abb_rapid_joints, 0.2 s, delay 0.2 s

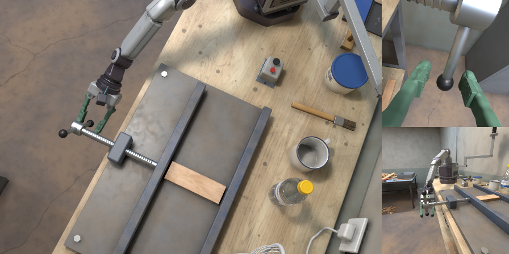R joints -13 105 33 -59 -24 39, 644 223 868, 67 51 -54, 63 -77 6, 41. Camera 532 578 1949, -14 -22 -96, -94 34 6
MoveAbsJ [-12.8,105.2,32.9,-58.9,-23.9,38.7], vmax, fine, tool0;
g_MoveTo 41.0;

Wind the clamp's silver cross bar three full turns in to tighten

MoveAbsJ [-12.7,105.3,32.8,-59.0,-23.9,38.8], vmax, fine, tool0;
g_MoveTo 10.0;
